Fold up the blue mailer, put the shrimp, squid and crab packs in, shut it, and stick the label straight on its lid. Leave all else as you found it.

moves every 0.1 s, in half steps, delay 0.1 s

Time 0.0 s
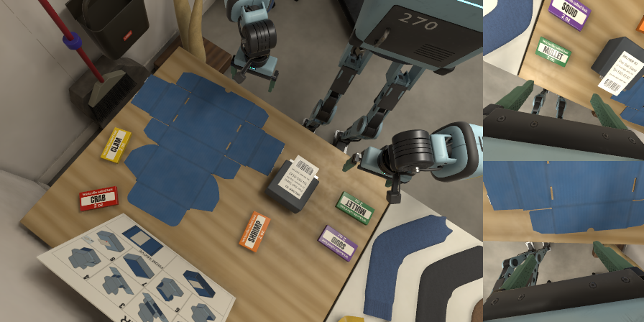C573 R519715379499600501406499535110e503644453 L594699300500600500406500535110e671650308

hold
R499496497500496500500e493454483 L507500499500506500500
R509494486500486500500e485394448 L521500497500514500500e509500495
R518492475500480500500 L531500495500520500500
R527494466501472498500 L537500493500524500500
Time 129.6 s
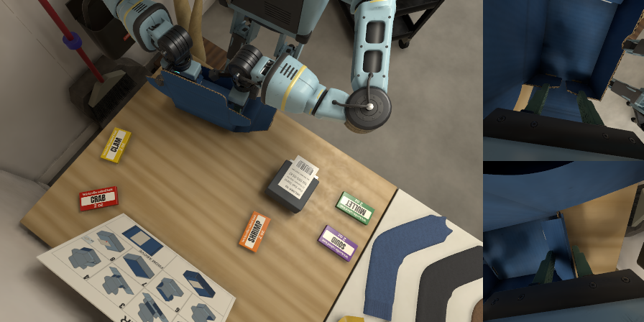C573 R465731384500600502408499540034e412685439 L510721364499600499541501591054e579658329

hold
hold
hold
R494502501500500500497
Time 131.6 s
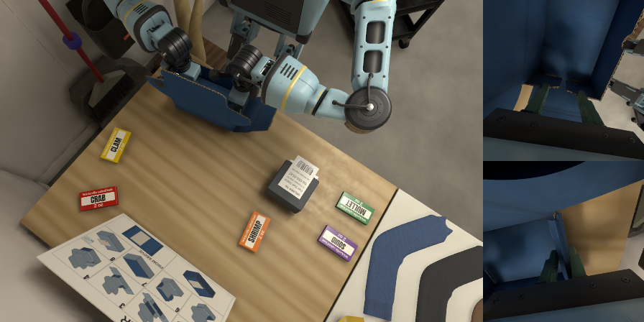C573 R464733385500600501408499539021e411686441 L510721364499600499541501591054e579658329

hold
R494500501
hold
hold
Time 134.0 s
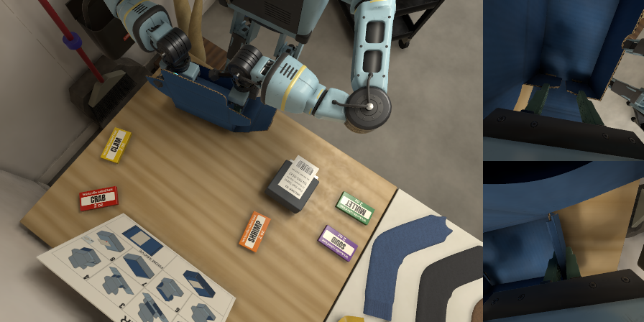C573 R463734385499600501408499540010e411686441 L510722364499600499541501591054e579658329

hold
R501502497500498500497
R501502497500498500497
hold
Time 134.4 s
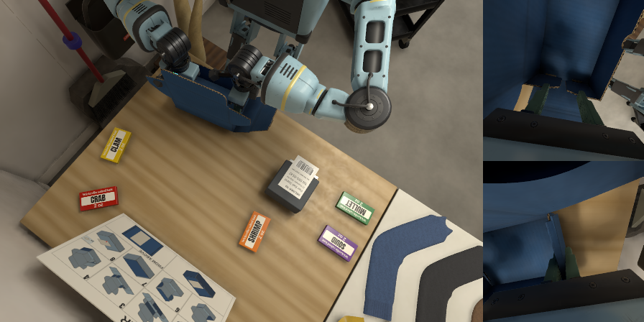C573 R463734385499600501408499540009e411686442 L510722364499600499541501591054e579658329

hold
R501502497500500500497
hold
hold
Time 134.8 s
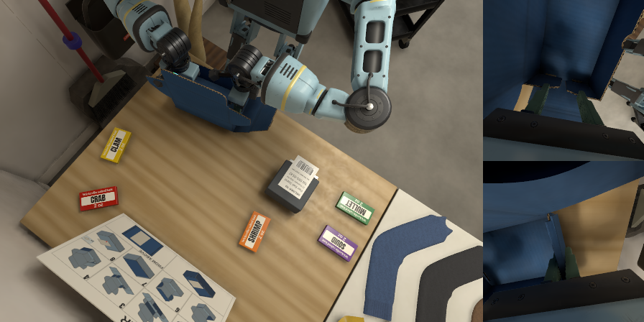C573 R463734385499600501408498540009e411686442 L510722364499600499541501591054e579658329

R501504497
R501506497
R501510497
R501514497
R501518497
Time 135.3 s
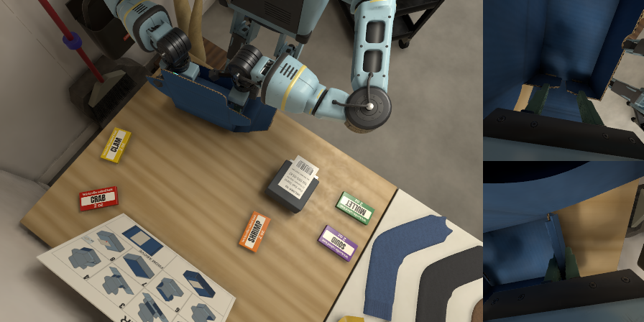C573 R463734385499600501408498540009e411686442 L510722364499600499541501591054e579658329

R501522497
R501526497
R501528497
R501530497502498499505
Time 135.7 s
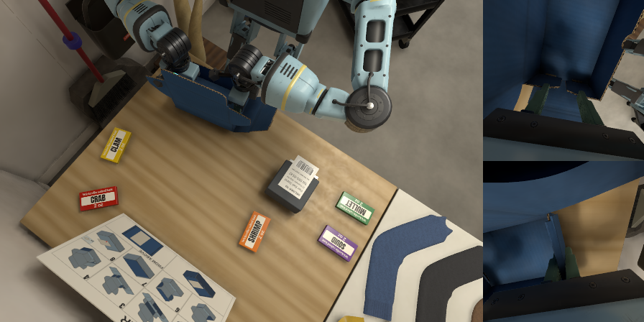C573 R463734385499600501408498540009e411686442 L510722364499600499541501591054e579658329

R502530499
R502528499502498499505
hold
hold
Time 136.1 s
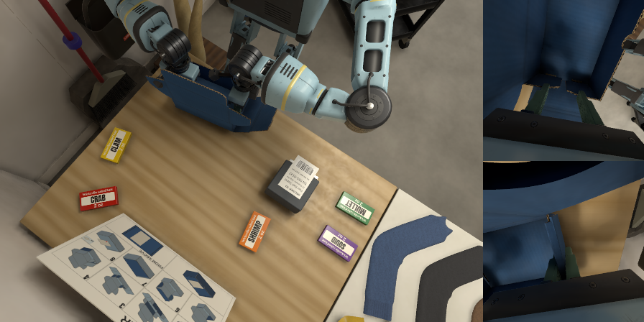C573 R463735385499600501408499540009e411686442 L510722364499600499541501591054e579658329

hold
hold
hold
R504516498500500500490 L502506499502500499503
L502492499502498499503
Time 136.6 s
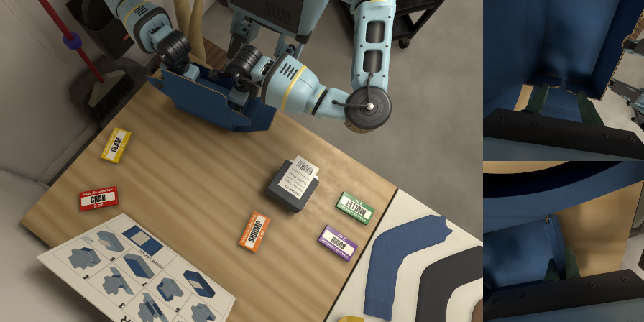C573 R463736385499600501408499540009e411686442 L510722364499600499541501591054e579658329

L505476497503494501500
L513458495505490502497
L524456494511482503500
L530460493517472507500
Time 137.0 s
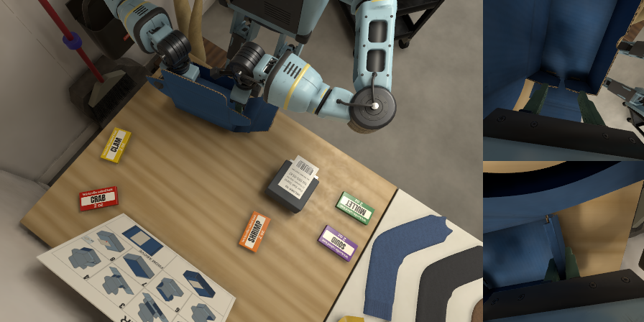C573 R463736385499600501408499540009e412687442 L511716364499600501537499593055e581656328

L537464489520468507500
L542466486517468507500
L544470485517468507500
L546474484519468506500e587480516
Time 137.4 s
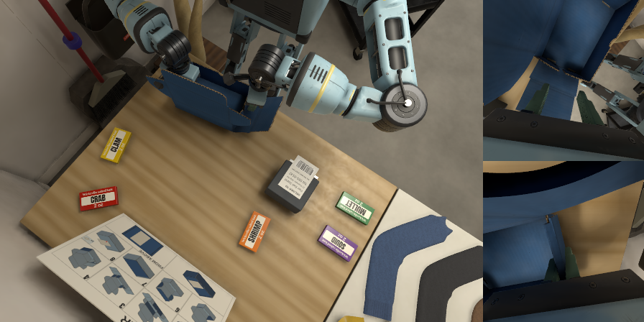C573 R463736385499600501408499540009e412686442 L520707361491599513513488598054e601652329

L548480483519470506500
L548484480517470507500
L548488479517468507500
L546492479517468507500
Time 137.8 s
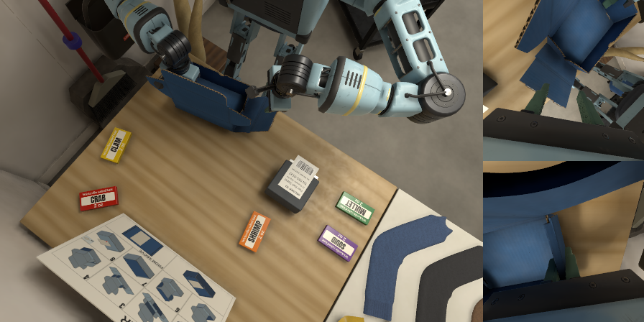C573 R463736385499600501408499540009e412686442 L531702358482595523491475596054e620649336

L543498479518468508500
L541504480518468508500
L537508480517468507500
L533512482517470507500
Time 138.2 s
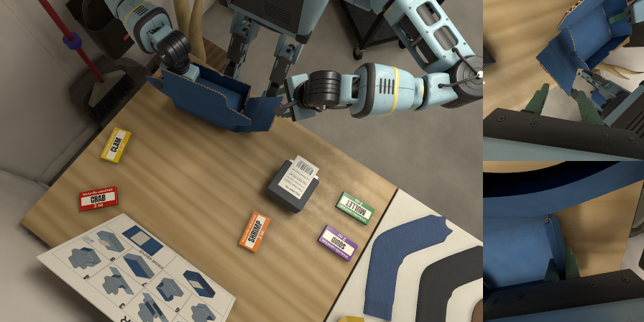C573 R463736385499600501408499540009e412686442 L539701354471591529473463589054e632647343

L527516483519470506500
L524518485519468506500
L518522488517468507500
L515526490517468507500
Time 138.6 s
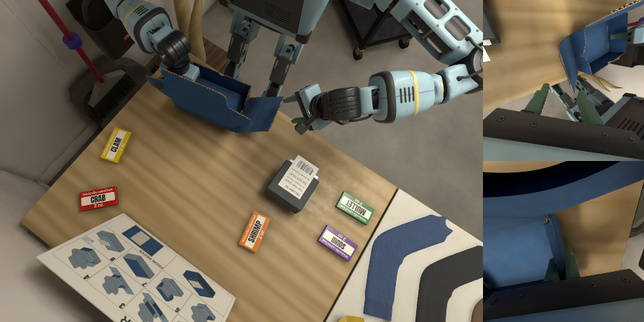C573 R463736385499600501408499540009e412686442 L546704350460585533455450574054e642645351

L508526489517468507500
L504528491517468507500
L497530495517470507500
L494530497517468507500
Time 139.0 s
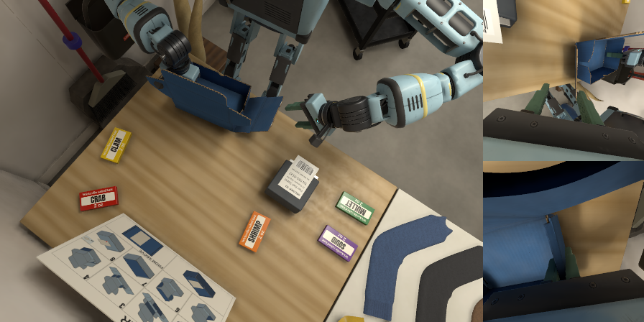C573 R463736385499600501408499540009e412686442 L548711348446578532441438552054e646644356

L487528498518468508500
L484530500515470507500
L478532505509482504500
L472530511
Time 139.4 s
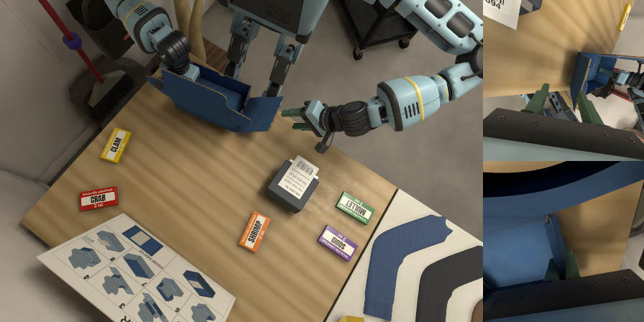C573 R463736385499600501408498540009e412686442 L546716348436572529436430532054e647646357

L468526513
L470520512
L481512508
L494504501
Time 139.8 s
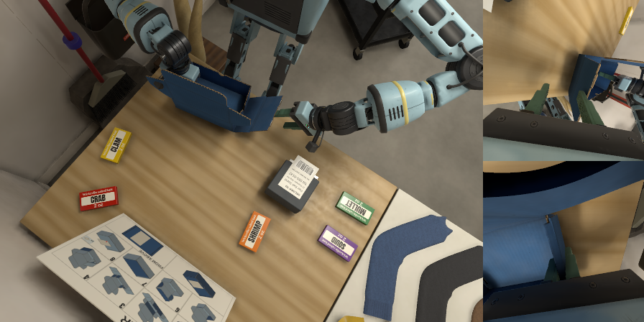C573 R463736385499600501408498540009e412686442 L539722351435571528436429529054e642651353

hold
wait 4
L501502497
hold
hold
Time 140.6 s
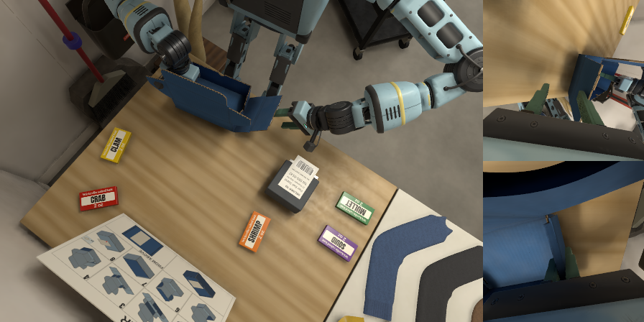C573 R463736385499600501408498540009e412686442 L539722351435571528436429529054e642651353

L499500498
L497500499500500500486
L486496503e492498490
L472492511
L457488517
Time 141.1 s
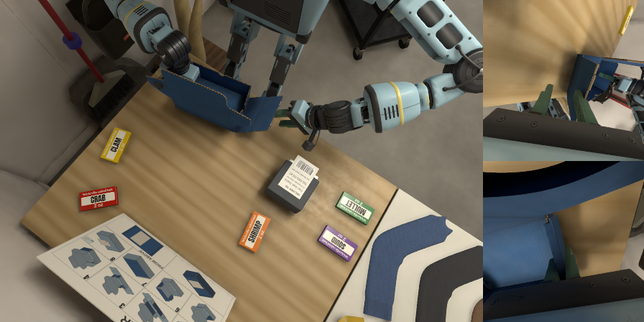C573 R463736385499600501408498540009e412686442 L537722352435571528436429529040e641651352

L448486522
L444488524
L444492524
L444494522
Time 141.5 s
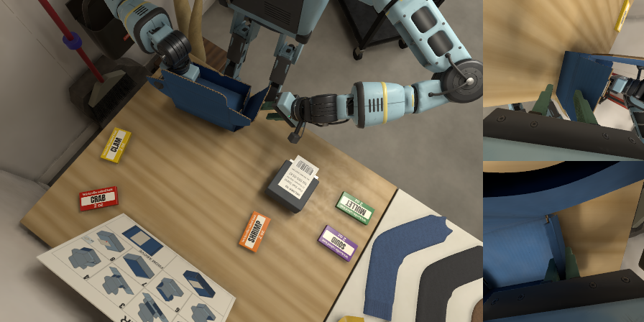C573 R463736385499600501408498540009e412687442 L524719357435571528435430529040e633656346

L445496521
L453498519e458516477
L460500515
L468498513498500492500
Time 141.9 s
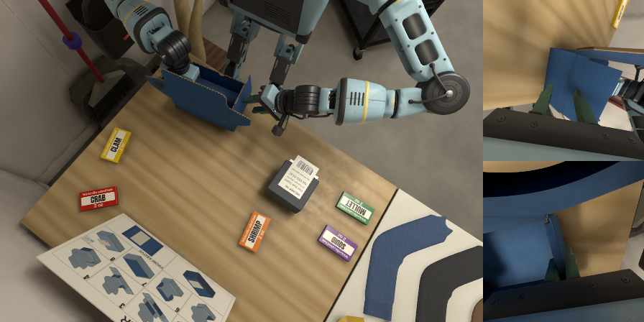C573 R463736385499600501408499540009e412687442 L515718361435571528435430530040e626659342

L474498510493500483500
L477500508488500474500
L482506505487500468500
L487510505485500465500
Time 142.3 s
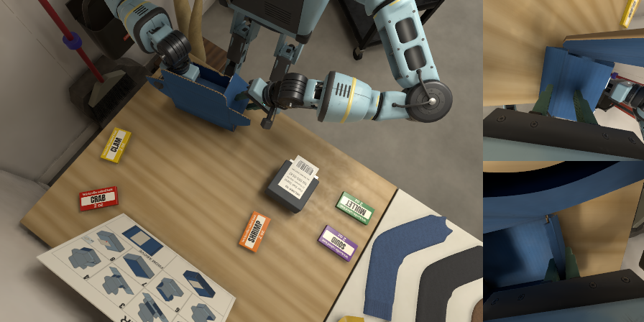C573 R463736385499600501408499540009e412686442 L510718363449583522424444534040e612662336

L492512502485500465500
L496512500485500465500
L499512498485500465500e420490480
L501512497486500467500
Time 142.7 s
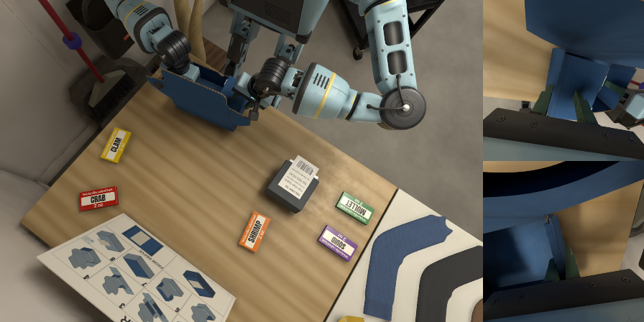C573 R463736385499600501408498540009e412686442 L508720364469594513414466538040e600662332

L503512496487500468500
L503514496486500471500
L503514496488500474500
L501510497493500483500
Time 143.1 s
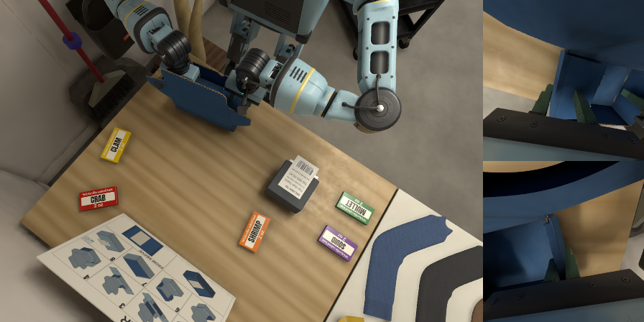C573 R463736385499600501408498540009e412686442 L509722364492600502409492540040e582660329

hold
L501502497
hold
hold
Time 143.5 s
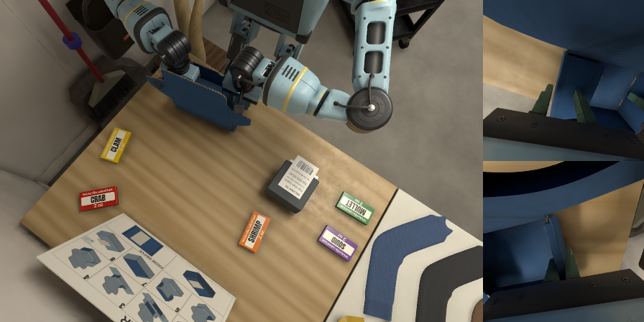C573 R463736385499600501408498540009e412686442 L509722364495600501409495540040e580660329

L499512498499500494500
L499522498497500490500
L499528498
L502532499
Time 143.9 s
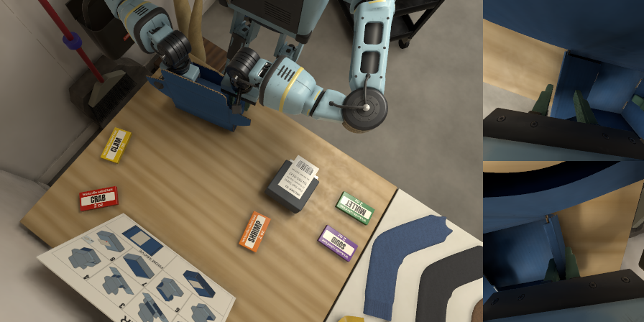C573 R463736385499600501408498540009e412686442 L508725364499600500409499540040e577661330

L504532498499500498500
L504530498
L502524499
L502518499e500502500
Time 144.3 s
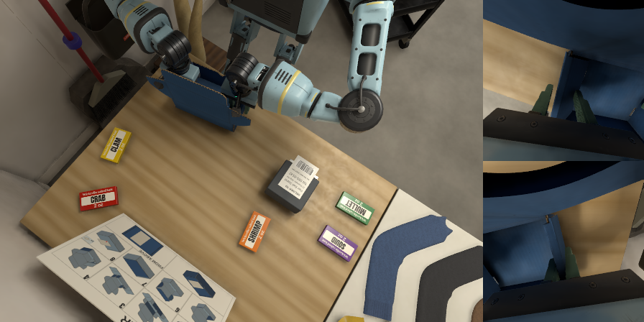C573 R463736385499600501408498540009e412686442 L509730364500600499409500540040e577663331

L502512499
hold
L501502497
hold
L501502497500500500495
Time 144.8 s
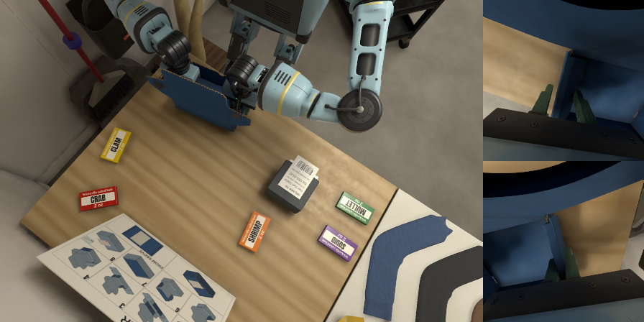C573 R463736385499600501408498540009e412686442 L509732364500600499409500541040e577664331

L503504496
L504506495500500500495
L504506495
L504506495502500499495
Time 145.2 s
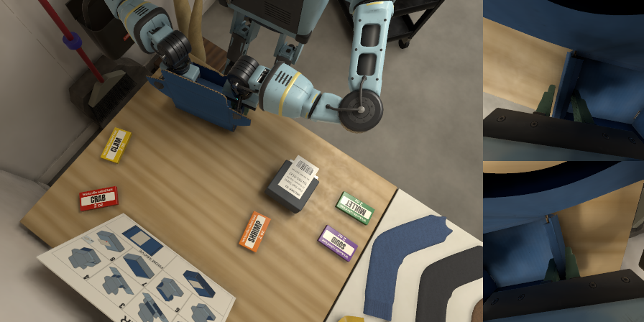C573 R463736385499600501408499540009e412686442 L510733363499600499409500541032e578664331

L503506496
L504508495499500498495
L504510495
L507512496499500498495
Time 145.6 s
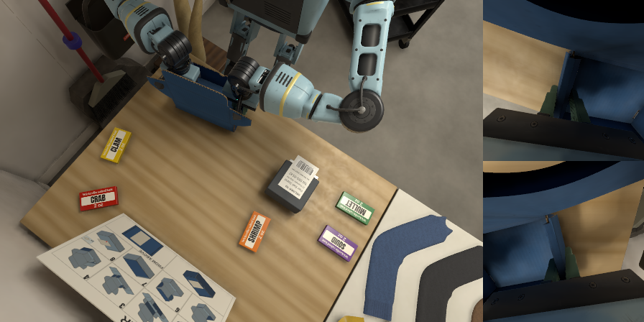C573 R463736385499600501408499540009e412687442 L509733363499600500409499541024e578664331

hold
L507514496500498496495
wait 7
L507506496498500496504
L505500497
